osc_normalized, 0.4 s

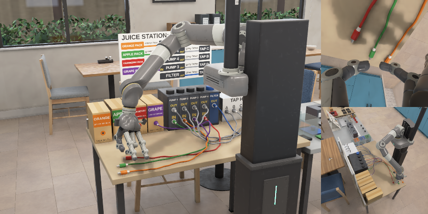R 239 507 872, -12 18 -98, -94 -35 5, 22, tips 0 -23 158, 30 124 157, 0 22 160, -30 124 157. Base. Camera -1181 764 1508, 92 -28 -29, -30 -96 -2

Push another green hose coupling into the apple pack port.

[0.004, -0.007, -0.046, -0.001, 0.000, 0.014, 0.71, 0.000, 0.000, 0.000, 0.000, 0.000, 0.000, 0.000, 0.000, 0.000, 0.000, 0.000, 0.000, 0.000, 0.000, 0.000]
